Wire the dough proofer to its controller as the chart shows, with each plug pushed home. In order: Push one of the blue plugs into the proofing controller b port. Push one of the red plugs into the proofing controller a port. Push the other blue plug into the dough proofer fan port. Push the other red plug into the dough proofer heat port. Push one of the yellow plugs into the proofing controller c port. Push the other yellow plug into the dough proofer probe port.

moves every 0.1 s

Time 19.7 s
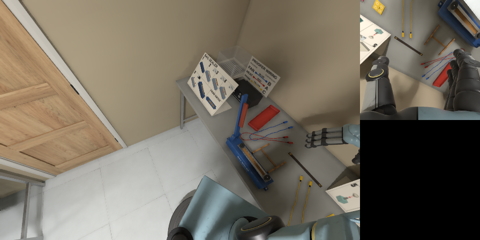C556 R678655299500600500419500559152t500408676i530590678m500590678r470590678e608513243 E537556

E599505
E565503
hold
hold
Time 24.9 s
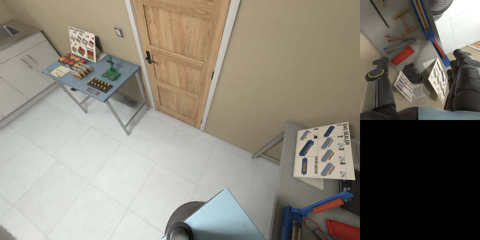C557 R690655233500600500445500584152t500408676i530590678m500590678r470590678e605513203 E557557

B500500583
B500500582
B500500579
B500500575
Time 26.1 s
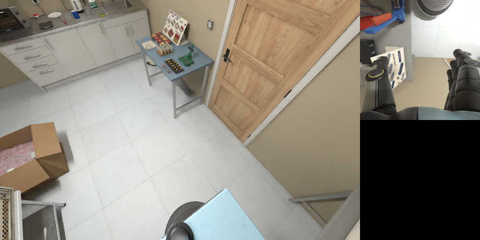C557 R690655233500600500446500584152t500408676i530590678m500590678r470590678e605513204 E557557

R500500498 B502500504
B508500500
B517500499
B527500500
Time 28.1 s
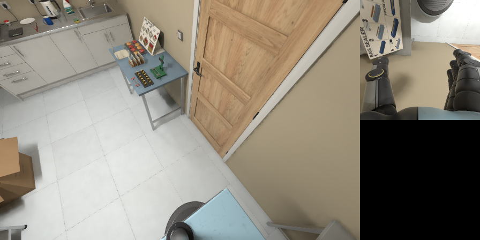C557 R690655232500600500445500584152t500408676i530590678m500590678r470590678e603513203 E557557

B533500500
B523500500
B512500500
B505500498
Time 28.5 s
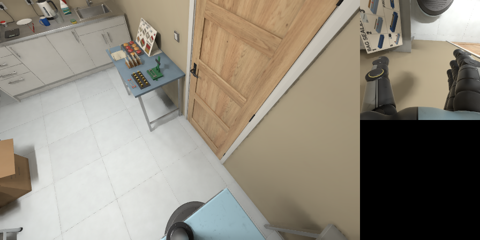C557 R690655232500600500445500584152t500408676i530590678m500590678r470590678e604513204 E557557

B502500493
B503500483
B505500473
R501500499 B507500463
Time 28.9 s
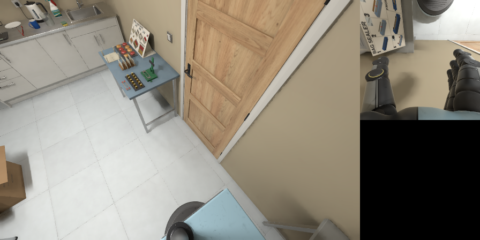C557 R690655232500600500446500584152t500408676i530590678m500590678r470590678e604513205 E557557

B509500455
B511499447
R501500499 B513499440
B515499434
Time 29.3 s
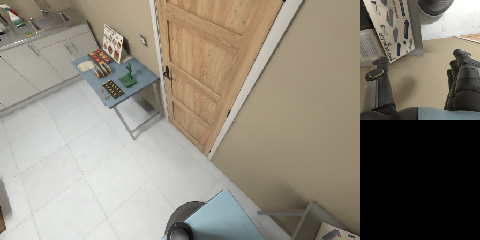C557 R691655232500600500446500584152t500408676i530590678m500590678r470590678e604513205 E557557

B516499428
B517499423
R500500499 B517499419
B518499417
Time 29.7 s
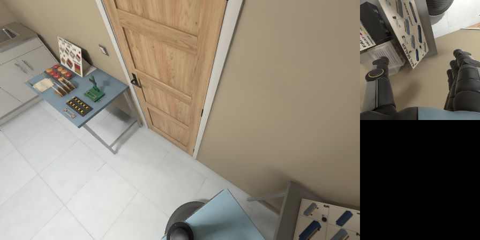C557 R691655232500600500446500584152t500408676i530590678m500590678r470590678e604513205 E557557

B518498416
B518498416
B518498417
B518499420
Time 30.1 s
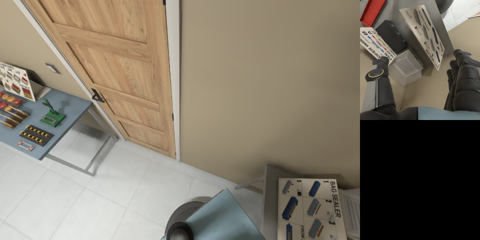C557 R691655232500600500446500584152t500408676i530590678m500590678r470590678e604513205 E557557

B517499423
B516499426
B515499430
B514499437
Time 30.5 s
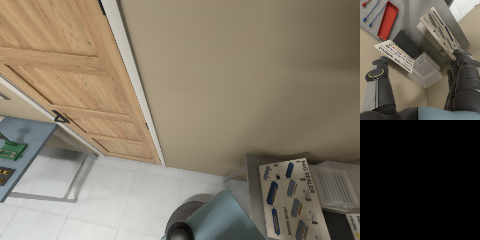C557 R691655232500600500446500584152t500408676i530590678m500590678r470590678e604513205 E557557

B512499445
R499500501 B510499453
B508499461
B506499470
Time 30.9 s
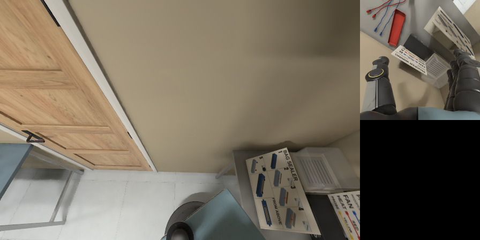C557 R690655232500600500445500584152t500408676i530590678m500590678r470590678e604513205 E557557

R500499501 B504499480
B503500489
R499499502
hold
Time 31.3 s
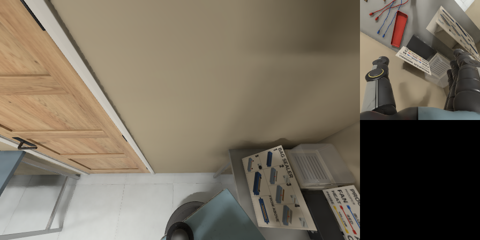C557 R690655232500600500446500584152t500408676i530590678m500590678r470590678e605513204 E557557

hold
hold
E498500
E484500
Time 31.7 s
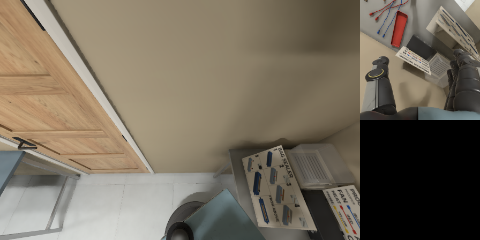C557 R690655233500600500445500584152t500408676i530590678m500590678r470590678e605513205 E557557

E460500
E427500
E395500
E366500
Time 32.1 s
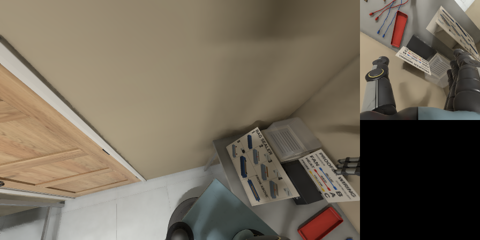C557 R682655287500600500424500565152t500408676i530590678m500590678r470590678e608513235 E541557

E345500
E333500
E329500
E335500
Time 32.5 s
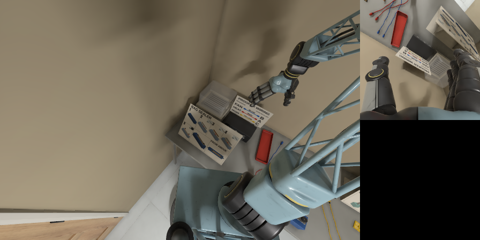C557 R608655388500600500400500503152t500408676i530590678m500590678r470590678e582513301 E502557

E350500
E374500
E404500
E439500
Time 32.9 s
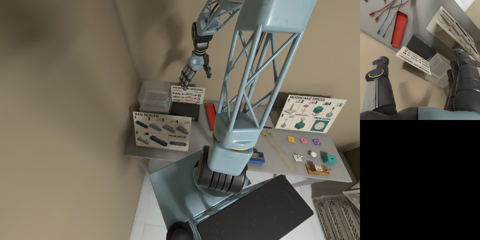C557 R517655421500600500411500454152t500408676i530590678m500590678r470590678e537513333 E473557

hold
hold
hold
hold
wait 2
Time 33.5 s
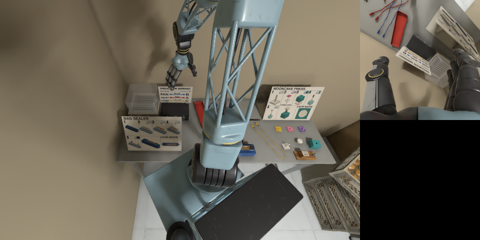C557 R503655421500600500415500447152t500408676i530590678m500590678r470590678e530513335 E468557

hold
Ri500504498r500504498
Ri500515493r500515493
Ri500524487r500524487
Ri500527483r500527483
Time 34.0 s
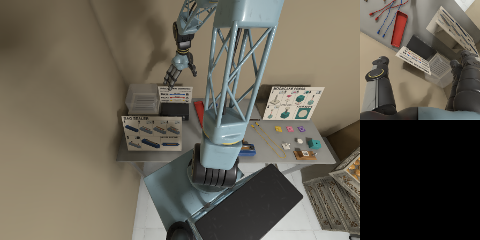C557 R503655421500600500415500447152t500408676i530609669m500590678r470609669e530513335 E468557

Ri500520485r500520485
hold
hold
hold
Rr500496504
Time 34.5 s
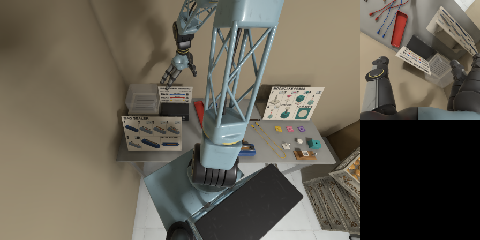C557 R503655421500600500415500447152t500407676i530624657m500590678r470624657e530513335 E468557

Rr500488509
Rr500488509
Rr500488509
Rr500488508
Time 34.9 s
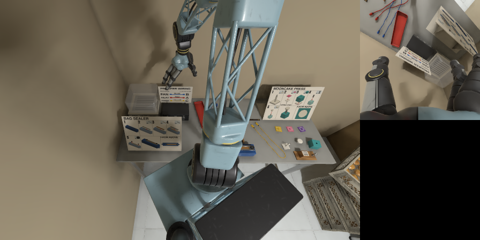C557 R503655421500600500415500447152t500407676i530624657m500590678r470612667e530513335 E468557

Rr500487507
Rr500487507
Rr500487506
Rr500487506
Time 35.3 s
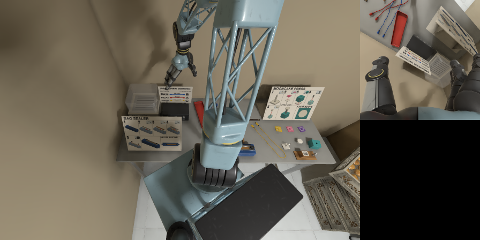C557 R503655421500600500415500447152t500407676i530624657m500590678r470596676e530513335 E468557

Rr500486505
Rr500486505
Rr500486504
Rr500486504
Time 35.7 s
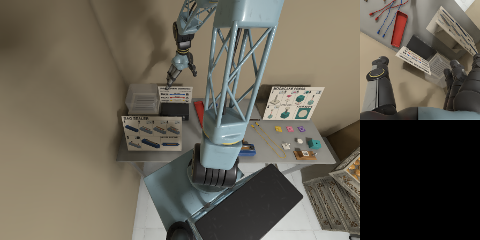C557 R503655421500600500415500447152t500407676i530624657m500590678r470579682e530513335 E468557

Rr500486503
Rr500486503
Rr500486502
Rr500486501
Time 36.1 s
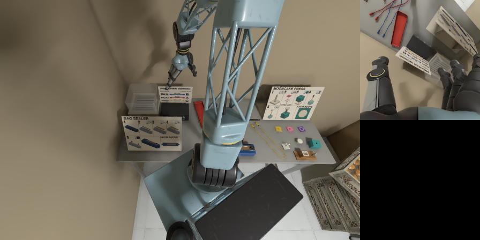C557 R503655421500600500415500447152t500407676i530624657m500590678r470562686e530513335 E468557

Rr500486501
Rr500486500
Rr500486500
Rr500486499
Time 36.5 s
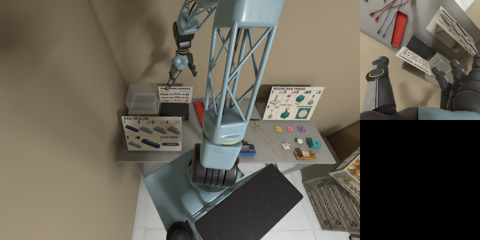C557 R503655421500600500415500447152t500407676i530624657m500590678r470544686e530513335 E468557

Rr500486499
Rr500486498
Rr500486498
Rr500486497
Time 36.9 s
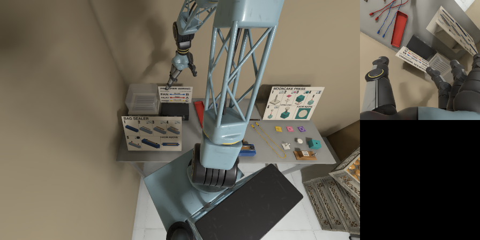C557 R503655421500600500415500447152t500407676i530624657m500590678r470527684e530513335 E468557

Rr500487497
Rr500487496
Rr500487496
Rr500487495
